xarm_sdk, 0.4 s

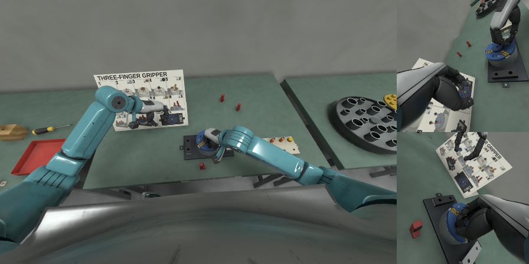R 361 -82 99, -2 1 -100, 88 47 -1, 13, tips 11 33 123, 24 61 125, 6 61 124. L 466 139 171, 0 0 -100, -64 76 0, 30, tips 15 -24 124, 24 -70 125, 6 -69 125. Base. Camera 96 -6 651, 53 -4 -85, -8 -100 0
right.set_servo_cartesian([361.4, -81.7, 99.4, -179.3, -0.8, 118.3])
right.set_gripper_position(113)
right.move_thumb(10.5, 33.0, 123.5)
right.move_index(23.9, 60.6, 124.9)
right.move_middle(6.0, 60.9, 124.2)
left.set_servo_cartesian([465.6, 138.6, 171.4, -179.8, 0.0, -139.8])
left.set_gripper_position(268)
left.move_thumb(15.3, -24.1, 124.4)
left.move_index(23.9, -69.5, 125.3)
left.move_middle(6.4, -69.2, 125.0)
base.move(0.0, 0.0, 0.0)

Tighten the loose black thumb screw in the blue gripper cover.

right.set_servo_cartesian([362.9, -82.0, 101.7, -179.8, -0.1, 92.6])
right.set_gripper_position(0)
right.move_thumb(20.5, 49.8, 117.8)
right.move_index(22.1, 52.6, 122.2)
right.move_middle(5.6, 54.8, 122.0)
left.set_servo_cartesian([465.9, 138.9, 171.4, -179.8, 0.0, -139.8])
left.move_thumb(15.3, -23.8, 124.4)
left.move_index(23.9, -69.8, 125.3)
left.move_middle(6.4, -69.7, 125.2)
base.move(0.1, 0.0, 0.0)
